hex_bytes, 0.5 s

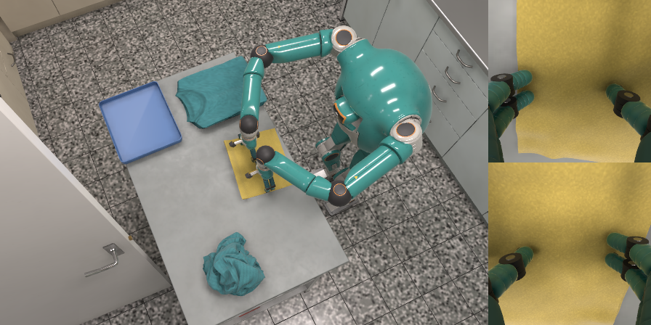R 5 1776 836, 0 100 0, -42 0 91, 74, tips 0 -46 146, 12 45 146, -12 45 146. L 67 1776 705, 0 100 -1, -42 1 91, 75, tips 0 47 146, 12 -45 147, -12 -45 147. Base. Camera 1794, -1 92 40, 100 1 0

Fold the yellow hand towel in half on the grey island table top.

8937FD7FC8008008006858008008008008008008008008008928027F78008008006A180080080080080C800800800800800800800
